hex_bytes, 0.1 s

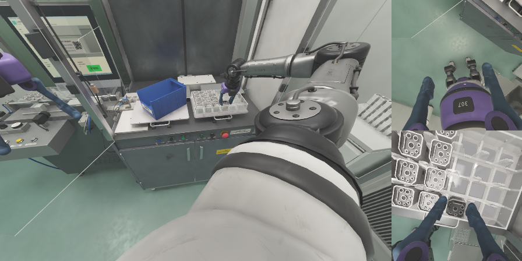R 173 433 662, -4 97 25, 99 0 15, 42. L -303 184 188, 0 100 0, 59 0 81, 100. Camera 492, 0 71 70, 100 0 0

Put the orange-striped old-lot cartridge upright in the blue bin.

7FB80080F800800800957800800800800800800000
